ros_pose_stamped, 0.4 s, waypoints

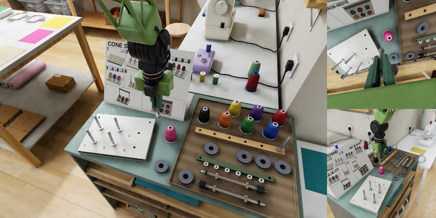R 832 85 188, 0 0 -100, 20 -98 1, 8. Camera 462 -209 683, 55 40 -73, 54 -84 -6
pose: {position: {x: 0.8322, y: 0.0850, z: 0.1882}, orientation: {x: 0.995, y: 0.103, z: 0.001, w: 0.003}}
gripper: {position: 0.0082}

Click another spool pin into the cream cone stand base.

pose: {position: {x: 0.8009, y: 0.1569, z: 0.1797}, orientation: {x: 0.995, y: 0.103, z: 0.001, w: 0.001}}
gripper: {position: 0.0000}
